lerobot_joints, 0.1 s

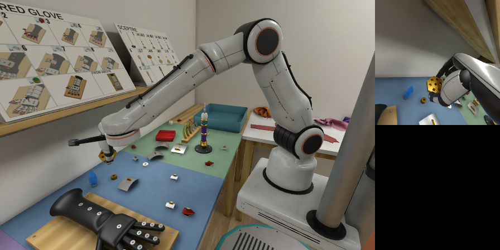R joints -49 29 96 -93 69 105, 651 367 922, 40 -8 -91, 80 -44 39, 33, tips 21 28 176, 21 102 178, 9 63 89, -14 60 80, -31 59 72. Torso joints 430. Base. Camera 39 668 1281, 55 -75 -37, -81 -59 0
{"j1.pos": -49.0, "j2.pos": 29.0, "j3.pos": 96.3, "j4.pos": -93.1, "j5.pos": 69.4, "j6.pos": 104.6, "grip.pos": 24, "thumb_x.pos": 21.4, "thumb_y.pos": 28.3, "thumb_z.pos": 176.5, "index_x.pos": 21.4, "index_y.pos": 101.9, "index_z.pos": 177.6, "middle_x.pos": 8.9, "middle_y.pos": 63.0, "middle_z.pos": 89.3, "ring_x.pos": -14.1, "ring_y.pos": 60.2, "ring_z.pos": 79.7, "little_x.pos": -31.0, "little_y.pos": 59.2, "little_z.pos": 72.3, "t1.pos": 430.0, "forward.pos": 0.0, "left.pos": 0.0, "turn_left.pos": 0.0}

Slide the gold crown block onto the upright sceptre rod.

{"j1.pos": -45.8, "j2.pos": 18.3, "j3.pos": 108.3, "j4.pos": -91.5, "j5.pos": 60.3, "j6.pos": 103.6, "grip.pos": 13, "thumb_x.pos": 22.3, "thumb_y.pos": 45.7, "thumb_z.pos": 173.5, "index_x.pos": 23.3, "index_y.pos": 85.1, "index_z.pos": 174.3, "middle_x.pos": 8.9, "middle_y.pos": 63.0, "middle_z.pos": 89.2, "ring_x.pos": -14.3, "ring_y.pos": 60.6, "ring_z.pos": 79.4, "little_x.pos": -30.5, "little_y.pos": 59.2, "little_z.pos": 72.2, "t1.pos": 430.0, "forward.pos": 0.0, "left.pos": 0.0, "turn_left.pos": 0.0}
